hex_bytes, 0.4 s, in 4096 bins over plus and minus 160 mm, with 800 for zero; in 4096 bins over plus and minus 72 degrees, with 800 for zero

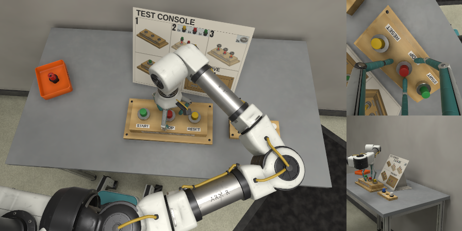R -18 806 327, 0 100 0, -97 0 -25, 71, tips 0 -43 199, 37 19 200, -34 23 200. Base. Camera 871, 0 93 38, 100 0 0

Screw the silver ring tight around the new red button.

7FC8077D98008008009408008008007F580D8007F87F17FF800800800
